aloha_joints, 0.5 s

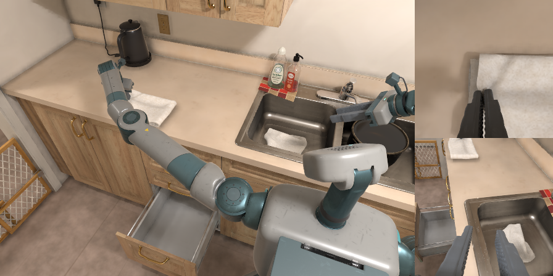R joints 132 43 -92 128 -67 44 22, 445 16 1207, 26 72 -64, 94 -34 0, 36. L joints 109 76 -102 33 98 -70 -35, 538 948 966, 45 17 -88, 20 -98 -9, 4. Torso joints 604. Camera -374 130 1834, 65 28 -71, 38 -93 -2
[1.897, 1.327, -1.782, 0.579, 1.719, -1.229, -0.607, 0.03, 2.299, 0.745, -1.611, 2.235, -1.168, 0.762, 0.387, 0.28, 0.604]

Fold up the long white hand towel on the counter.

[1.864, 1.324, -1.776, 0.566, 1.734, -1.201, -0.618, 0.00, 2.299, 0.745, -1.611, 2.236, -1.168, 0.761, 0.387, 0.28, 0.604]
